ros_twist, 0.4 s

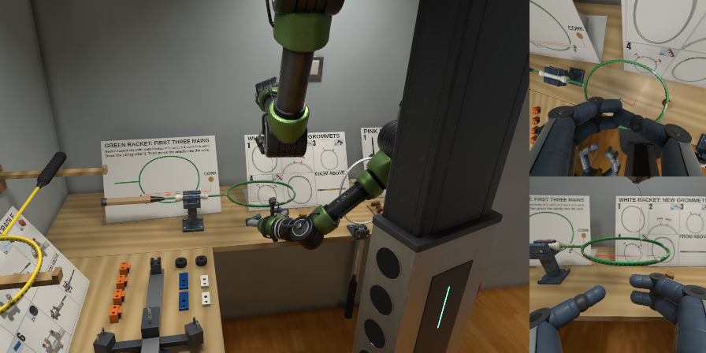R 414 97 911, 92 -30 -24, -28 -95 10, 29, tips 0 -23 130, 12 22 131, -12 22 131. L 579 2 1047, 22 21 -95, -18 -95 -25, 0, tips 0 3 129, 12 -4 131, -12 -4 131. Base. Camera -555 660 1561, 79 -45 -42, -49 -87 3

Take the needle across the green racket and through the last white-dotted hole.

right_twist: {linear: {x: 0.000, y: 0.001, z: 0.000}, angular: {x: 0.00, y: 0.00, z: 0.00}}
right_gripper: {position: 0.029}
right_thumb: {thumb_x: 0.000, thumb_y: 0.000, thumb_z: 0.000}
right_index: {index_x: 0.000, index_y: 0.000, index_z: 0.000}
right_middle: {middle_x: 0.000, middle_y: 0.000, middle_z: 0.000}
left_twist: {linear: {x: 0.001, y: -0.013, z: -0.088}, angular: {x: -0.05, y: 0.26, z: 1.15}}
left_gripper: {position: 0.000}
left_thumb: {thumb_x: 0.000, thumb_y: 0.000, thumb_z: 0.000}
left_index: {index_x: 0.000, index_y: 0.000, index_z: 0.000}
left_middle: {middle_x: 0.000, middle_y: 0.000, middle_z: 0.000}
cmd_vel: {linear: {x: 0.000, y: 0.000}, angular: {z: 0.000}}
